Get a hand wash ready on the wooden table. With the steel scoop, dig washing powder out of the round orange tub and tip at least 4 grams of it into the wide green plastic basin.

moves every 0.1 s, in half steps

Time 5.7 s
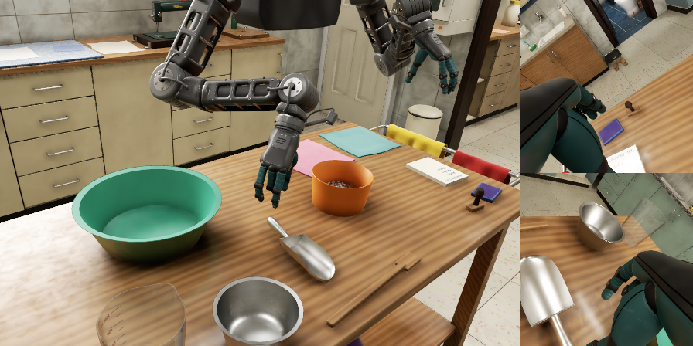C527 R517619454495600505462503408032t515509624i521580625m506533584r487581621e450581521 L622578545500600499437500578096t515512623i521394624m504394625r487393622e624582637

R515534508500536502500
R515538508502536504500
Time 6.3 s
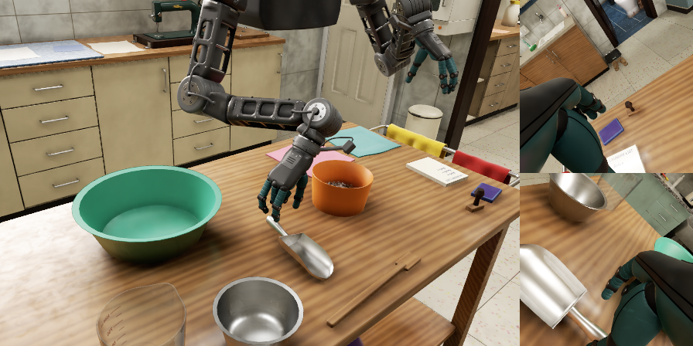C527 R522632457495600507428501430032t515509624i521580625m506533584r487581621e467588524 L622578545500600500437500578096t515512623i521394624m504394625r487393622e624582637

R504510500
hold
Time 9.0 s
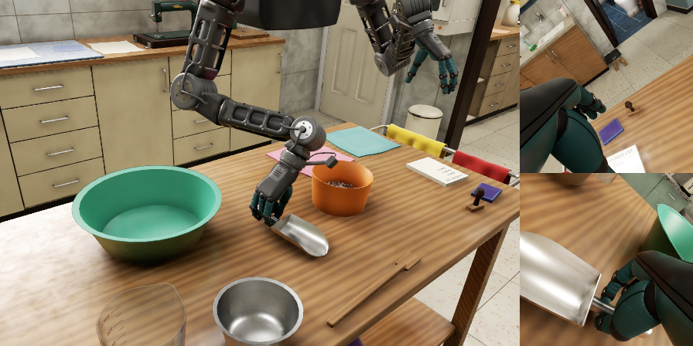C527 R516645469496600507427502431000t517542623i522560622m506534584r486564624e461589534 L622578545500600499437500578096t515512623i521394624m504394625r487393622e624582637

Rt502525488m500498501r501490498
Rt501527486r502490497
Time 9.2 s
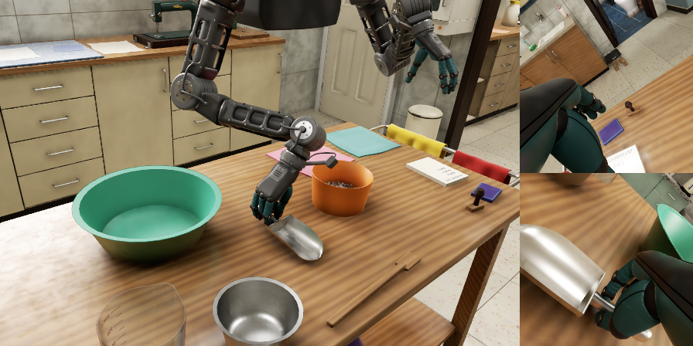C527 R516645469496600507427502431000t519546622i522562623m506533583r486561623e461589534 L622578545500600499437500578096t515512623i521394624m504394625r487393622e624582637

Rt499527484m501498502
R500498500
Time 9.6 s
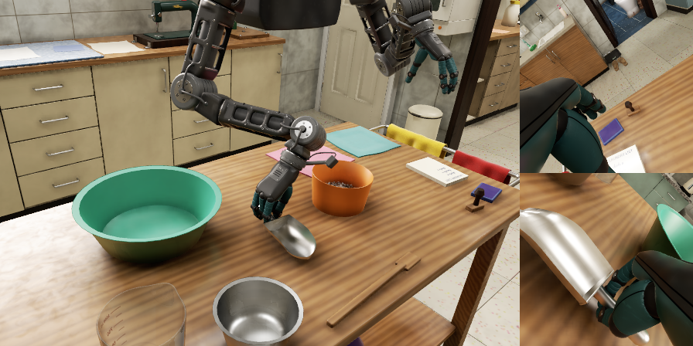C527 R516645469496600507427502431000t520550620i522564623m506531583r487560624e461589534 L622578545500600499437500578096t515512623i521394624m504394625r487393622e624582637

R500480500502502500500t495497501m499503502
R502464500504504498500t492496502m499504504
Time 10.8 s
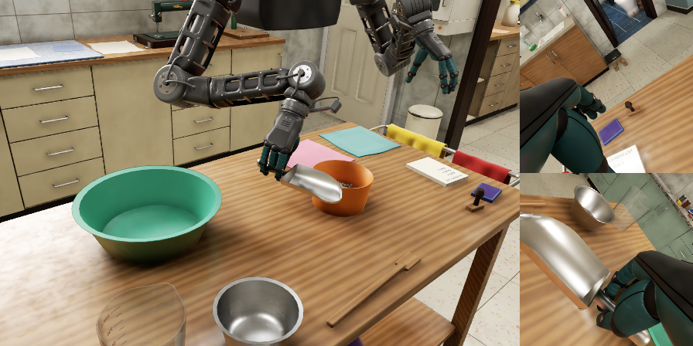C527 R518615472488599508459502409000t515544623i522560623m506533582r488559623e451583525 L622578545499600499437500578096t515512623i521394624m504394625r487393622e624582637

R513474509500460502500
R515480508500460502500
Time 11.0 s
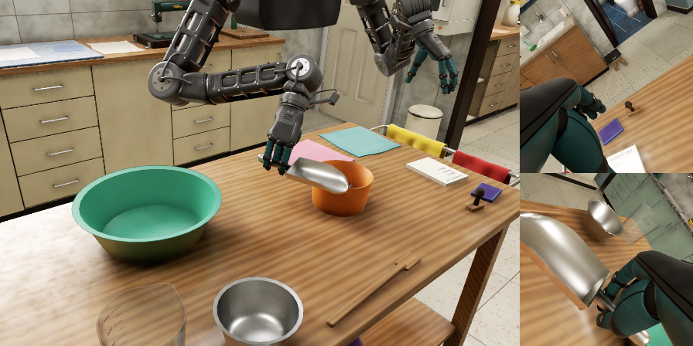C527 R519612473486599506473502404000t515544623i522560623m506533582r488559623e448581524 L622578545499600499437500578096t515512623i521394624m504394625r487393622e624582637

R518486506500460504500e474476477
R518490506500460504500e474474477
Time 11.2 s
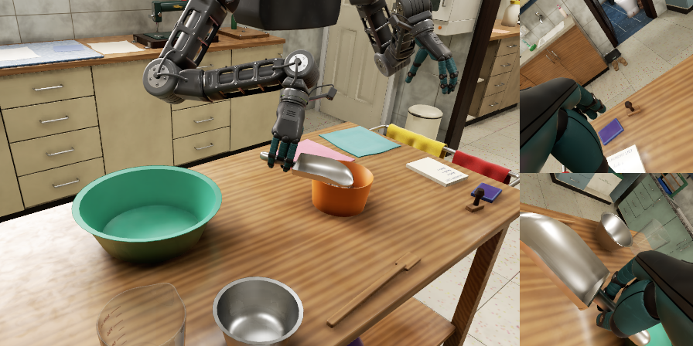C527 R520611474484599505483502401000t515544623i522560623m506533582r488559623e445578522 L622578545499600499437500578096t515512623i521394624m504394625r487393622e624582637

R518490506500460504500e476474480
R517490508500460502500e475476484
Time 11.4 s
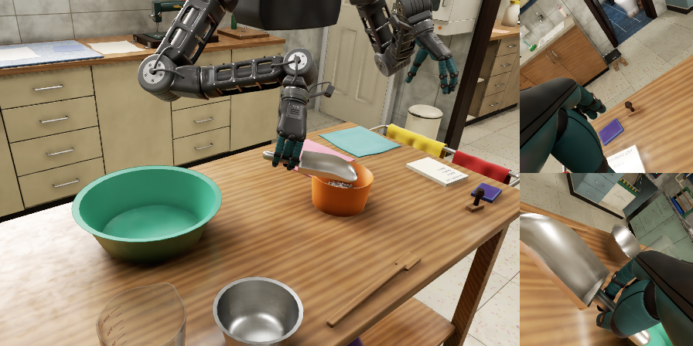C527 R522609474481598501501501400000t515544623i522560623m506533582r488559623e443576519 L622578545500600499437500578096t515512623i521394624m504394625r487393622e624582637

R517490508500460502500e478474482
R517490508500460502500e478474482
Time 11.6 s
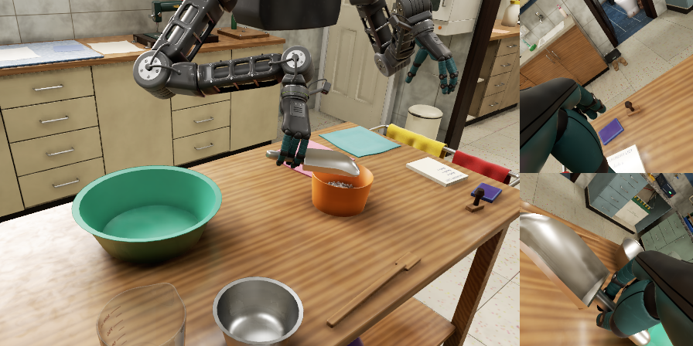C527 R523609475481598499512502401000t515544623i522560623m506533582r488559623e440573518 L622578545500600499437500578096t515512623i521394624m504394625r487393622e624582637

R520490506500460502500e480472480
R520490506500460504500
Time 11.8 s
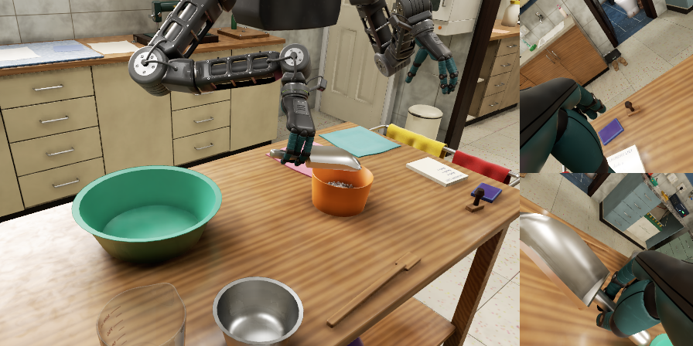C527 R526608476480598496529502404000t515544623i522560623m506533582r488559623e438570516 L622578545500600499437500578096t515512623i521394624m504394625r487393622e624582637

R518490506500460504500
R517490508500460502500
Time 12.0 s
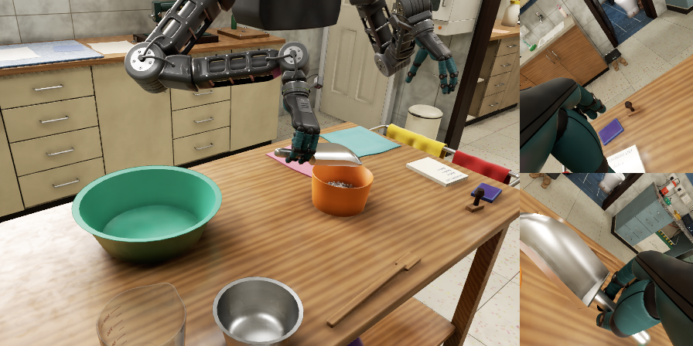C527 R528607476479597492543502410000t515544623i522560623m506533582r488559623e437568513 L622578545500600499437500578096t515512623i521394624m504394625r487393622e624582637

R515490508500460502500
R517490508500460502500
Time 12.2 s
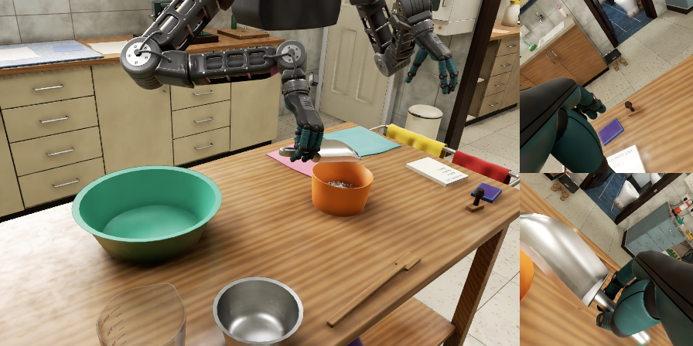C527 R529606477479597489555503417000t515544623i522560623m506533582r488559623e435564511 L622578545500600499437500578096t515512623i521394624m504394625r487393622e624582637

R518490506500460502500
R516490506500464502500
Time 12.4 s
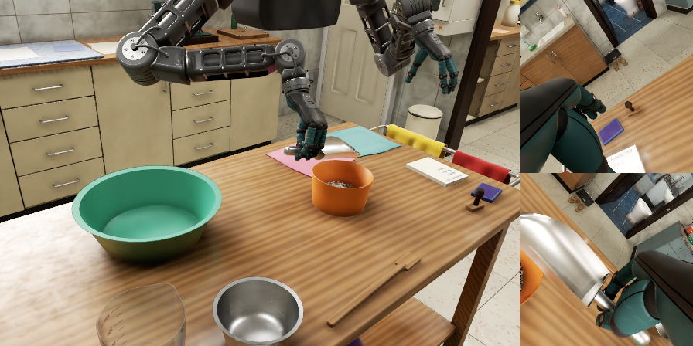C527 R531605478479597487564503423000t515544623i522560623m506533582r488559623e433561509 L622578545500600499437500578096t515512623i521394624m504394625r487393622e624582637

R510492503500476502500
hold
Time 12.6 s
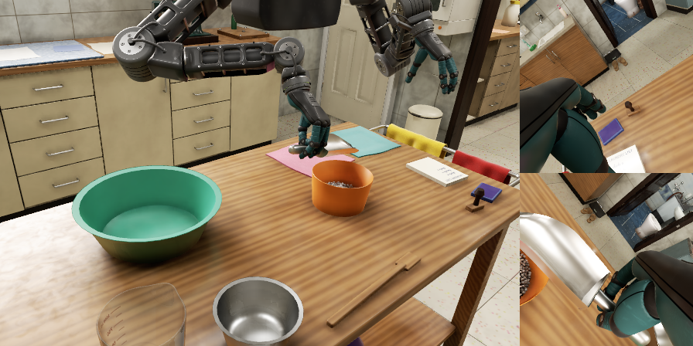C527 R532604478480597484573504432000t515544623i522560623m506533582r488559623e432559508 L622578545499600499437500578096t515512623i521394624m504394625r487393622e624582637

hold
hold
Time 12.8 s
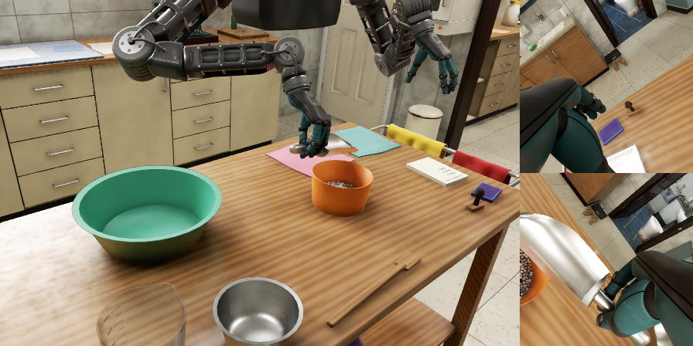C527 R532604478480597484574504433000t515544623i522560623m506533582r488559623e432559507 L622578545500600499437500578096t515512623i521394624m504394625r487393622e624582637

R502498502500500502500
R504496502495500506500
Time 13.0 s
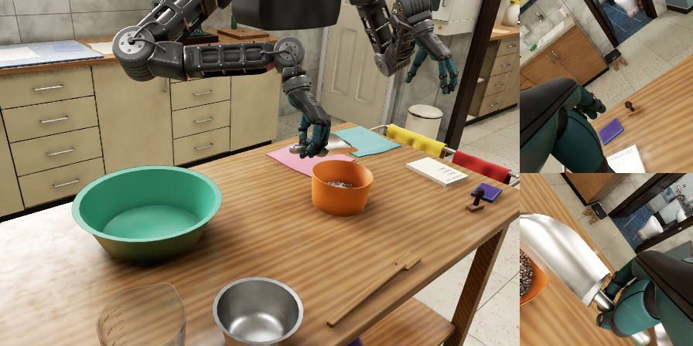C527 R532604478480597484574504433000t515544623i522560623m506533582r488559623e433559507 L622578545500600499437500578096t515512623i521394624m504394625r487393622e624582637

R507490507489500513500
R511486509484500521500
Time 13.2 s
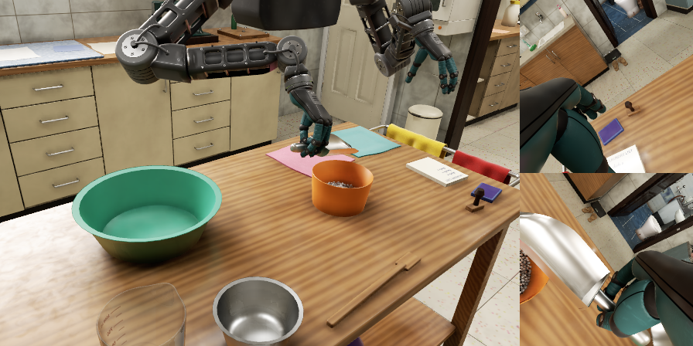C527 R533603478476595480574505433000t515544623i522560623m506533582r488559623e435561507 L622578545500600499437500578096t515512623i521394624m504394625r487393622e624582637

R515482513479498528500
R517480514477498530500
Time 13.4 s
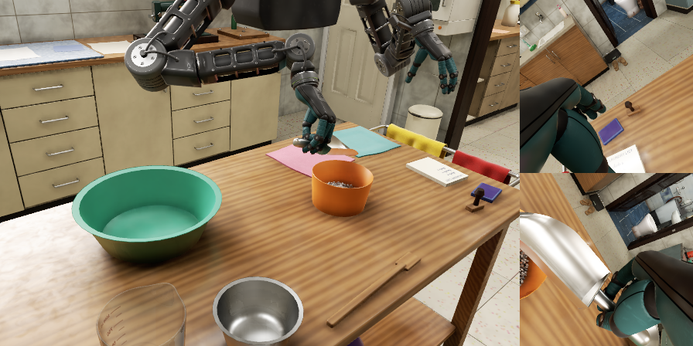C527 R534601479467591474574507433000t515544623i522560623m506533582r488559623e441566506 L622578545500600500437500578096t515512623i521394624m504394625r487393622e624582637

R519478514475498530500
R517480514475498530500
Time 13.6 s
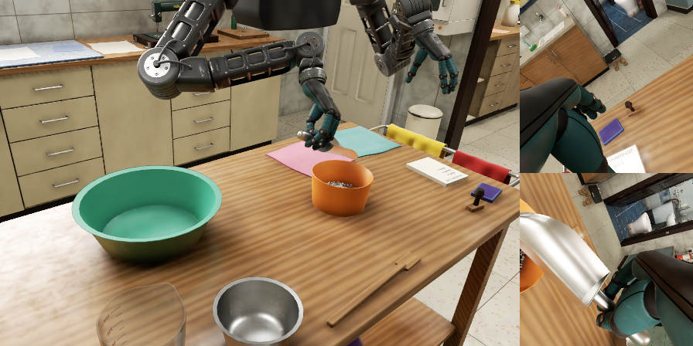C527 R535599481458584465573509433000t515544623i522560623m506533582r488559623e448570505 L622578545500600500437500578096t515512623i521394624m504394625r487393622e624582637

R517480514475498532500
R515482513477498532500
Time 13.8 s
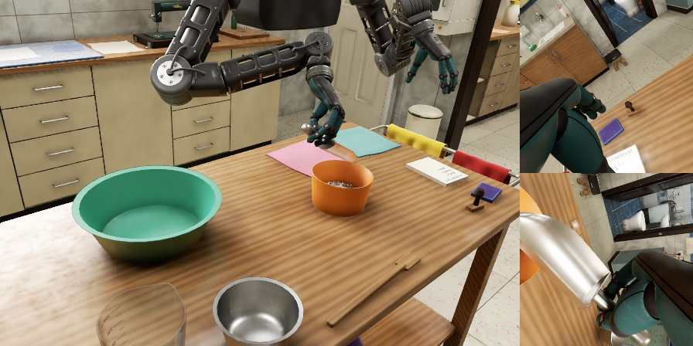C527 R536596482450576458573510432000t515544623i522560623m506533582r488559623e455573503 L622578545500600500437500578096t515512623i521394624m504394625r487393622e624582637

R517482512477498532500e563534512
R515484512475498530500e557556556
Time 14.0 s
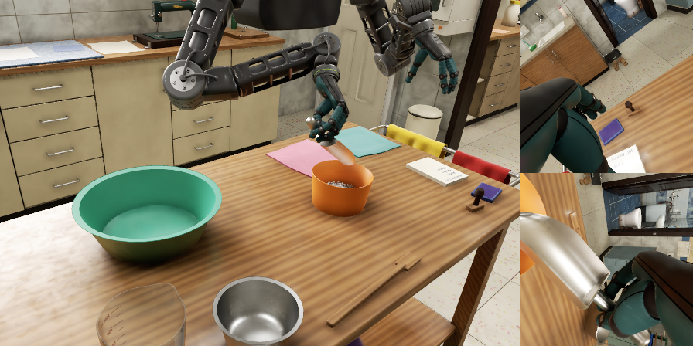C527 R538594482442566451572513432000t515544623i522560623m506533582r488559623e462576504 L622578545500600499437500578096t515512623i521394624m504394625r487393622e624582637

R515488515475498530500e551562579 L500500502
R514494517477500532500e545550571
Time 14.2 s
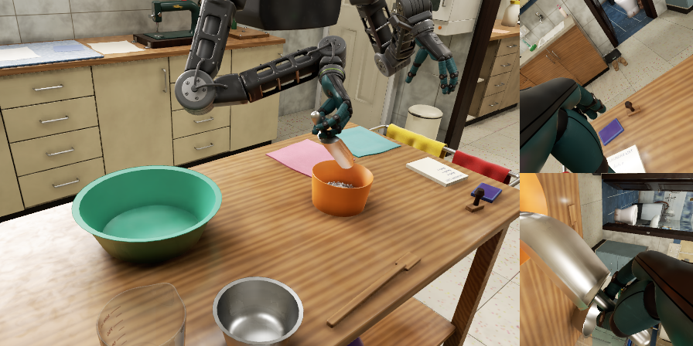C527 R539592484437555445571514431000t515544623i522560623m506533582r488559623e467583512 L622578545500600500437500578096t515512623i521394624m504394625r487393622e624582637

R521506516475500532500e543532548
R524522518475498532500e538526542
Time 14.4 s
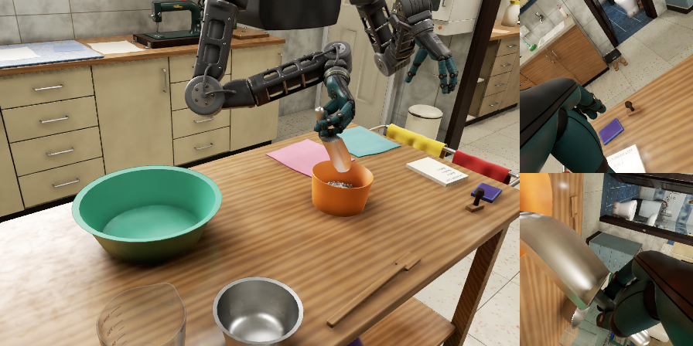C527 R540591485432546443570516430000t515544623i522560623m506533582r488559623e472586517 L622578545500600500437500578096t515512623i521394624m504394625r487393622e624582637

R528538521475498530500e536524544
R528546523477500528500e534520547
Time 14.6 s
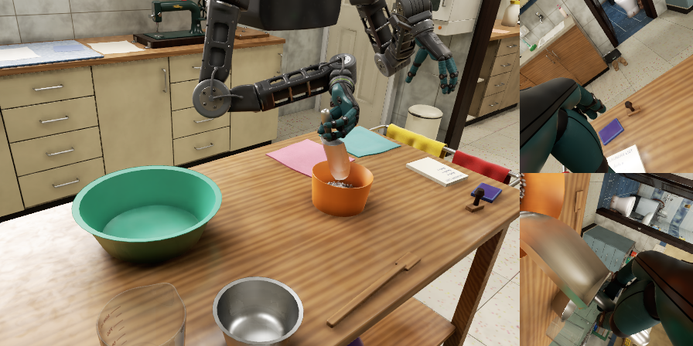C527 R544595487427529438568517429000t515544623i522560623m506533582r488559623e475589522 L622578545500600500437500578096t515512623i521394624m504394625r487393622e624582637

R524552520482500522500e525516549
R519554516486500517500e517514550
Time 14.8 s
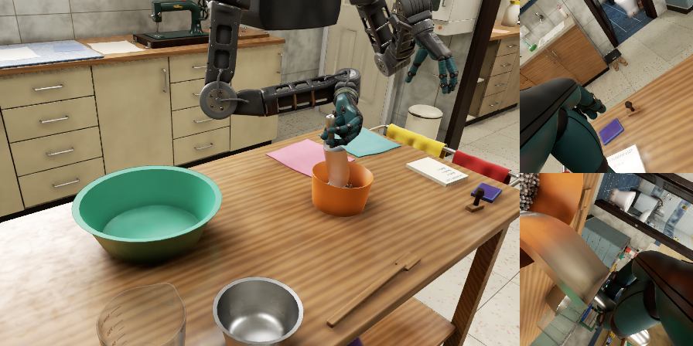C527 R546599489425518436566518427000t515544623i522560623m506533582r488559623e478591527 L622578545500600499437500578096t515512623i521394624m504394625r487393622e624582637

R515552513491500511500e513514550
R517544514495500508500e515512550
